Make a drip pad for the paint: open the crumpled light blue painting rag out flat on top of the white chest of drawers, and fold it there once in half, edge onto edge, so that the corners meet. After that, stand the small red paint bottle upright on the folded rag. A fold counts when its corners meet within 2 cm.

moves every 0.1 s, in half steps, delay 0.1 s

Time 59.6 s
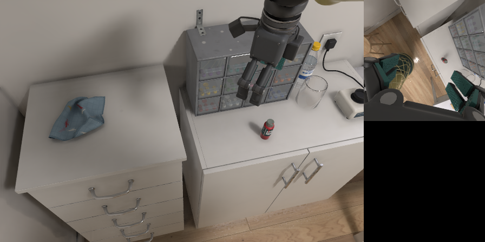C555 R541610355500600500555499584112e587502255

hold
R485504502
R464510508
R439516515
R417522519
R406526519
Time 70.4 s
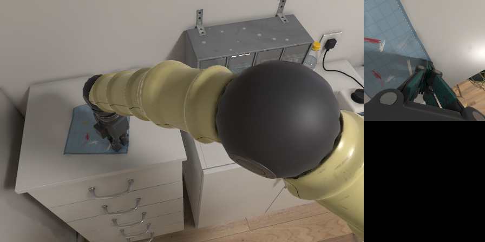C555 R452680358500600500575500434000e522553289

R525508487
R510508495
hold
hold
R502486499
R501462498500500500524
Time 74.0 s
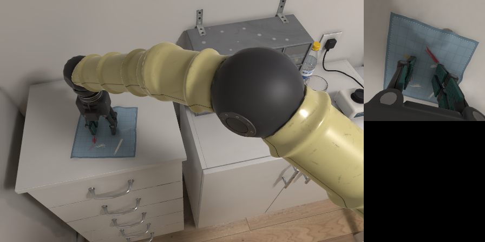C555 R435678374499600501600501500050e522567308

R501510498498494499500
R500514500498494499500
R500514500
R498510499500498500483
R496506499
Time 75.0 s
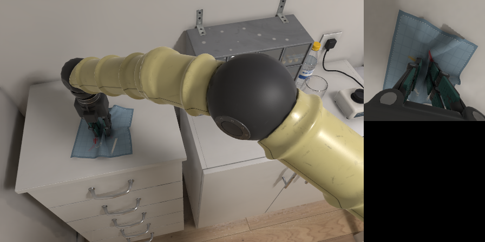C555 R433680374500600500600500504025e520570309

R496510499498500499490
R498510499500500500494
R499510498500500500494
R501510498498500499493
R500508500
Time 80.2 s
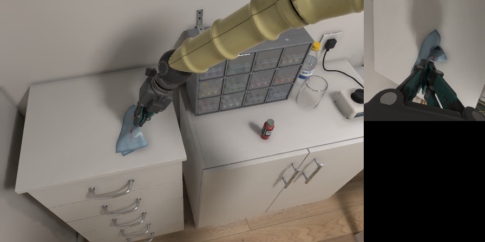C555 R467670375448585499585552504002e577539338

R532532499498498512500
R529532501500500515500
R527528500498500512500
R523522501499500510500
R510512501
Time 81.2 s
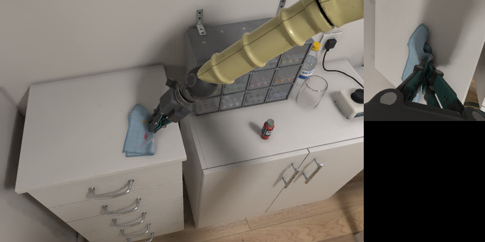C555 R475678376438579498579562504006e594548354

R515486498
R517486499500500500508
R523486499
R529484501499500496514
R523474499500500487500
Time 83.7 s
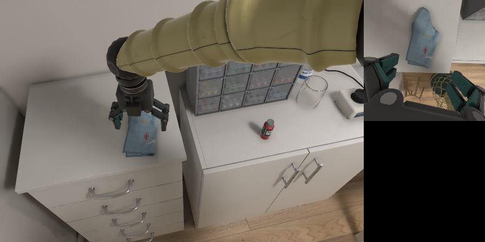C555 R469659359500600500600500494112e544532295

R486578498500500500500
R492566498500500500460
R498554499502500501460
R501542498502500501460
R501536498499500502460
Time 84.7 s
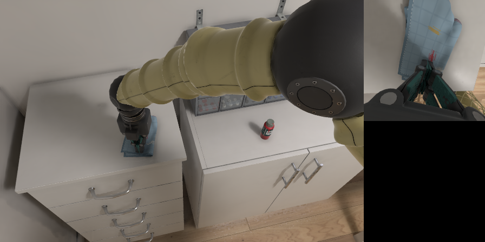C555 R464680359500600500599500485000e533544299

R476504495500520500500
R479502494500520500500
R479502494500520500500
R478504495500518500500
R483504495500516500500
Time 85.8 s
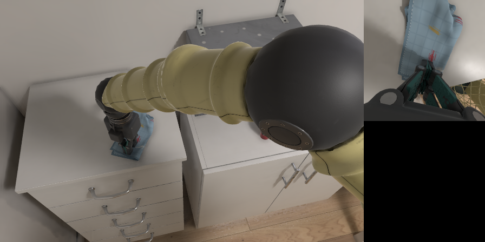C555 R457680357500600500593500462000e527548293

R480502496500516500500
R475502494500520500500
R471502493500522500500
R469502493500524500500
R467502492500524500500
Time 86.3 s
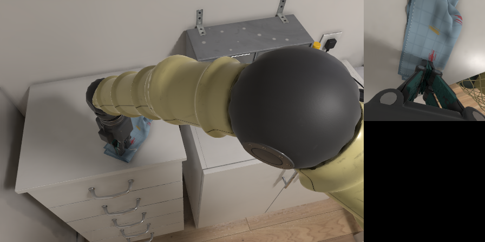C555 R450680356500600500584500445000e523553289

R465502491500524500500
R463502491500524500500e486518498
R461502490500524500500e491516510
R461502492500524500500e488520505
R457500491500524500500e486524504
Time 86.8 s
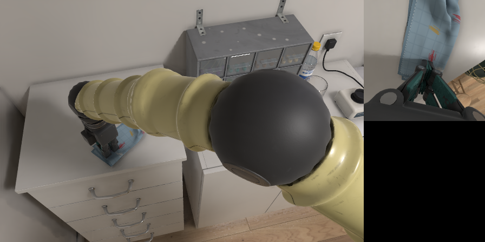C555 R440680354500600500569500428000e518558288

R452502487500524500500e487526509
R447502488500524500500e482532503
R447500490499524502500e482532505
R447502488500520500500e486532512
R455500490500516500500e487528509
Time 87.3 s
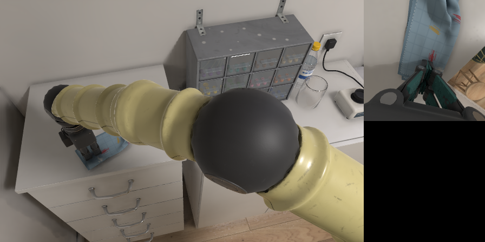C555 R426680351501600500552500414000e514567290

R475502494e491518501
hold
R499500498
hold
R500498500
R501480502
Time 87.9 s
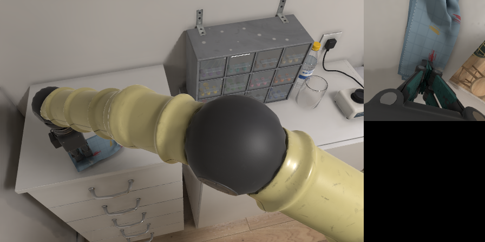C555 R423680350500600500548500413000e513569291

R504458507500500500523
R516444524
R526444544500498500540
R535446563500494500532
R540446573500494500539
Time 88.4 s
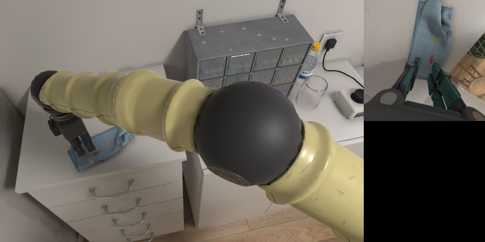C555 R427668357500600500549500413050e518562294

R546452577500496500500
R547462579500496500526
R548472584
R549482586502500501517
R550486584
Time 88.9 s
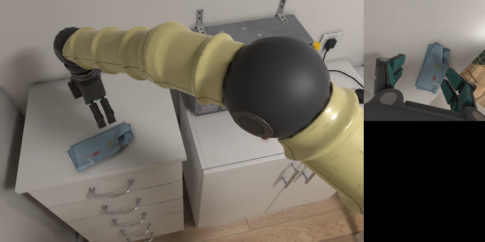C555 R439657379500600500553500415095e526558307

R546486577500500500510
R536488561
R524492545
R512496522
hold
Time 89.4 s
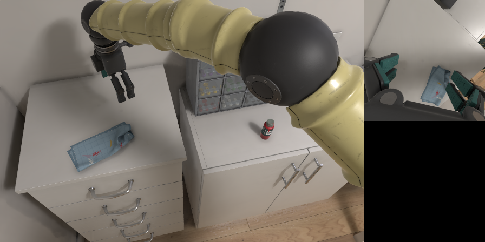C555 R449655397500600500552500415112e531559316

hold
hold
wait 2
R501498498
R499498498
R499498498
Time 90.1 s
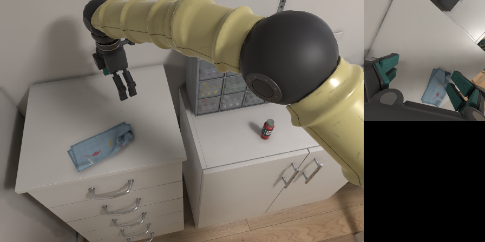C555 R450654397500600500552500415112e531559316

hold
hold
R503508482500494500485
R507520464500486500460
R509528449500478500500
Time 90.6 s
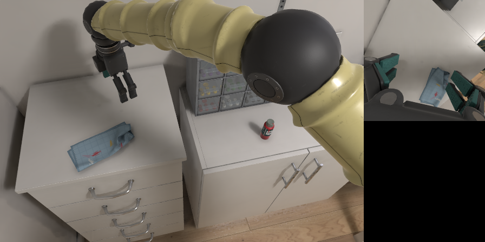C555 R450657393500600500557500418100e531557314

R510534440500474500460
R509536436500474500471
R510538438501474498468
R509538444500476500500
R507536456500482500500
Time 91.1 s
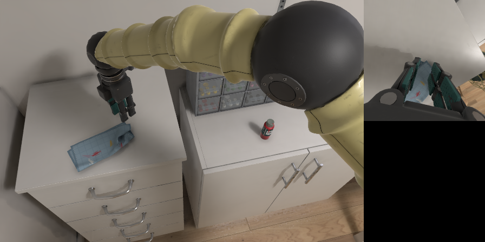C555 R453667377500600500575501434028e532551307

R506536473498490499500e499502502
R502538488498496499500e496512511
R501538498500498500500
R500534500
R501526498
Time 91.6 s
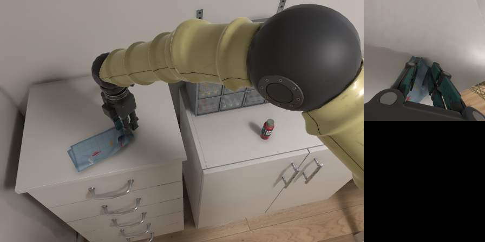C555 R453677373500600500579500438028e531553308

R501520498
R500512500
hold
R500506500
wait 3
R498506501500500500506
R495506503498500499512
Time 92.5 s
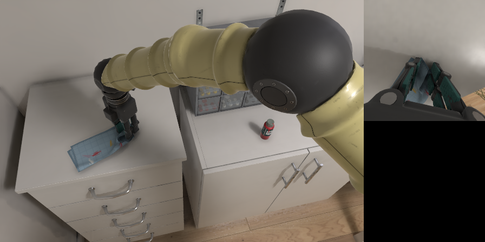C555 R453680373500600500579500438028e530555309

R494506505
R494506505501500498506
R494506505
R495506503
hold
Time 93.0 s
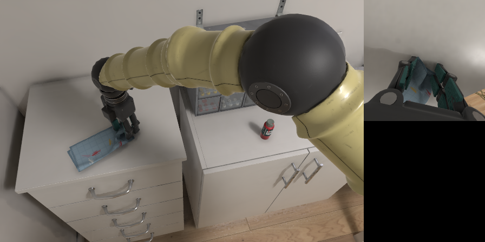C555 R452680374501600500579500438046e529556310

hold
hold
R501506498500500500507
R503506497499500502514
R506508495
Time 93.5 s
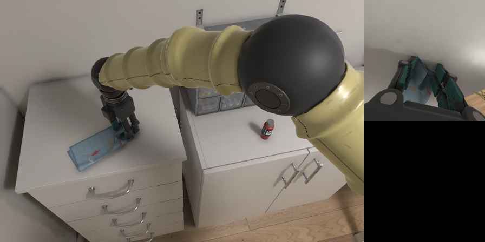C555 R452680374500600500579500438060e530556310

R507506496500500500507
R508506494
R506506494500500500507
R508506494
R506504495501500498505
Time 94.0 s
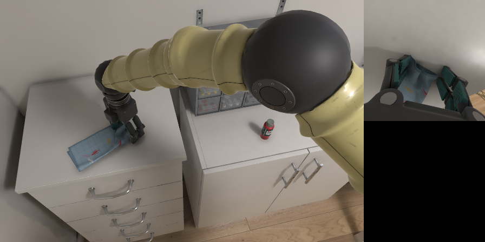C555 R454681373499600500579501438074e530554309

R506506494
R506506495
hold
hold
hold
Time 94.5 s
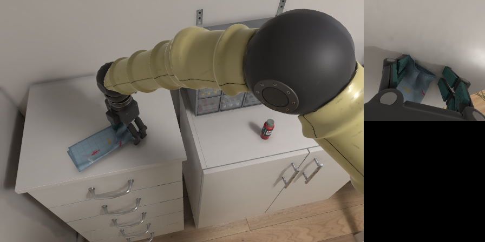C555 R455681372499600501579501438080e530554308

R501486498
R501468498496500499500
R497456495496496499503
R495452490498490499507
R488454484500482500500
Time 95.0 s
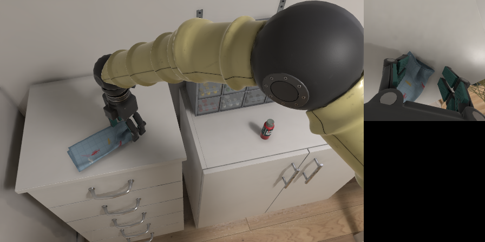C555 R454673371500600499581500441080e533550307

R484456478500474500513
R480452475500470500500
R479450473500468500508
R479452473500468500500
R478452475500468500506
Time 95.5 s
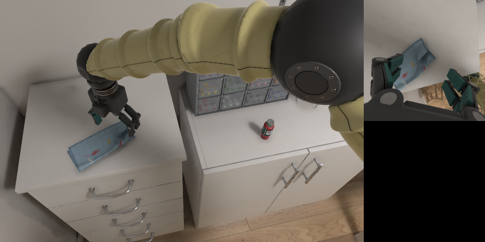C555 R449660364500600499594500466098e536544304

R480452475500468500500
R481452473500468500505
R481452473500470500500
R480456475500472500500
R485468481498478499500e510494507
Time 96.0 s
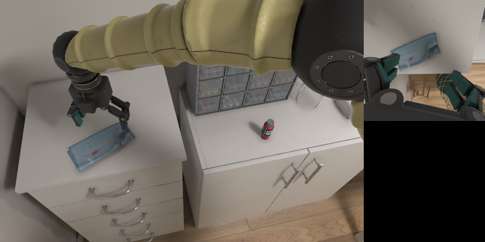C555 R443647357500600500600500495109e539540302

R489478488498484499500
R495488496
hold
hold
R501500498
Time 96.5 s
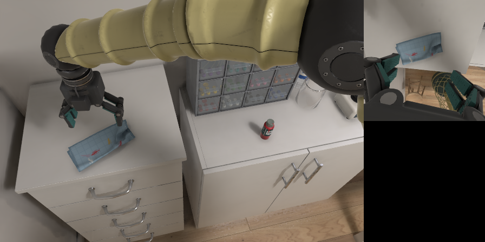C555 R442644356501600499600499503109e540540303

hold
hold
R524502503500498500500
R551506509500498500494
R579506516501498502500
R595510518502496501491
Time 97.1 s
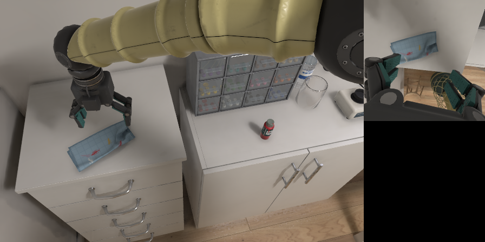C555 R452645358500600499600500504103e546534304

R600510520500496500500
R602510521500496500495
R604512521501494498500
R604510521501496498495
R602510521500496500500
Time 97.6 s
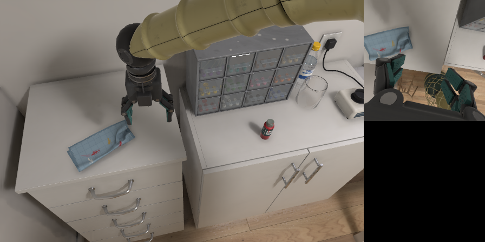C555 R481649363500600500600500508087e565524308

R603512519501496498495e569476519
R604512521501496498500e568478519
R602510521501496498495
R602510521501496498500
R602512521500496500494
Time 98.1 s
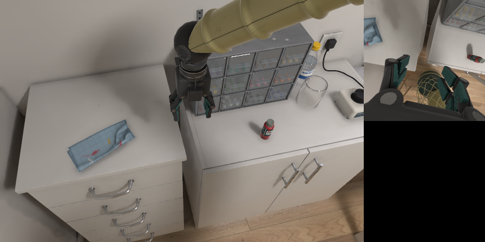C555 R510652369499600500599501512077e584517313

R602514521500496500500
R602516523501496498500
R593520524
R583526523e550502521
R578532526
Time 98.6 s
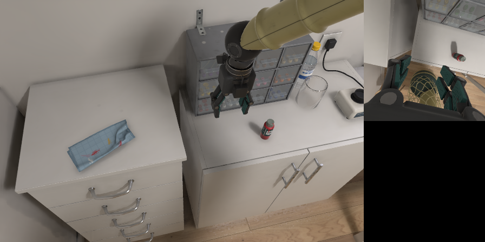C555 R536657375499600500599501515071e601516318

R577536528
R575538529
R573540527
R573538527
R573538528
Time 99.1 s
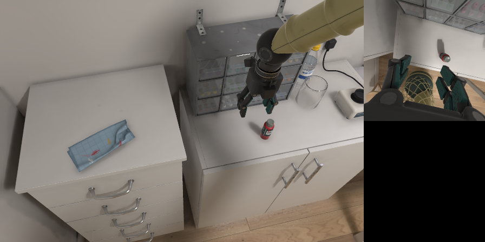C555 R558668383500600500599501515071e611519326

R571538528
R570538525
R559530520e532516524
R543522515e526512518
R522510509e510506509
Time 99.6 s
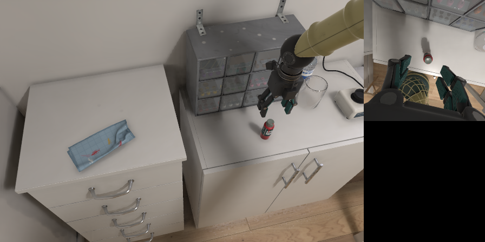C555 R575678390499600500599501515071e620524333

R506502502e499500502
Re494498498
hold
R500502500500498500496
R500522500
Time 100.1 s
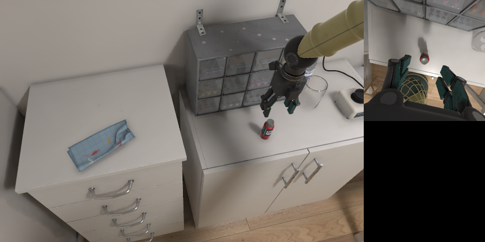C555 R576678390500600500599500516070e620524334

R500542500500500500493
R499558502
R499566502
R500566500
R501562498502500501496
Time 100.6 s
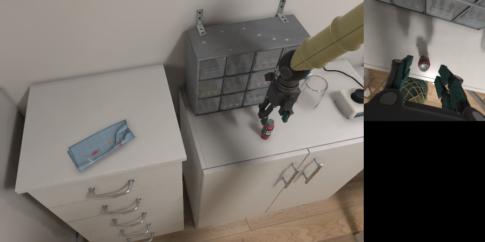C555 R576694391500600500599500516063e613532343

R501560498
R501558498
R500552500
R500542500
R501522498
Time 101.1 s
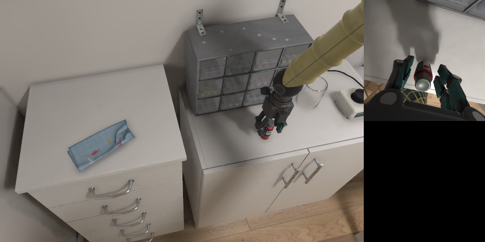C555 R576709391500600500599500516059e606542351

hold
hold
R501498498500500500465
hold
hold
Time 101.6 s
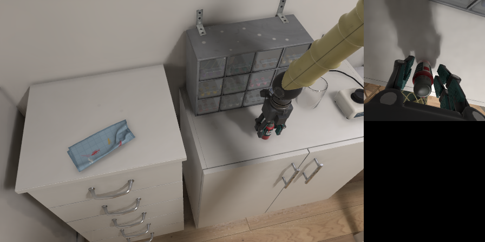C555 R576710391500600500599500516038e605542351

hold
hold
hold
R498474499e518484489
R498448499
R501420498
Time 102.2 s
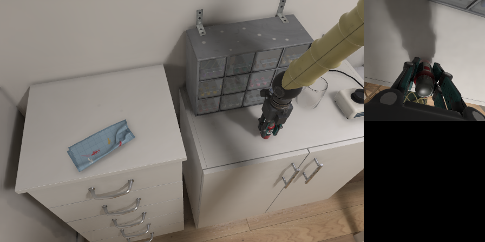C555 R576706391500600500599500516032e609539349

R501402496
R499394498
R500394500
R500394500e547450441
R496396499e545456443
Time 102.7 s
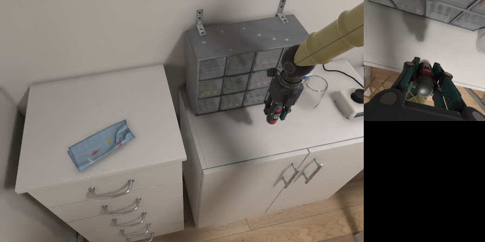C555 R576680391499600501599500516032e621523332

R480402496e526462447
R459416492
R429450487
R405482482
R395498481
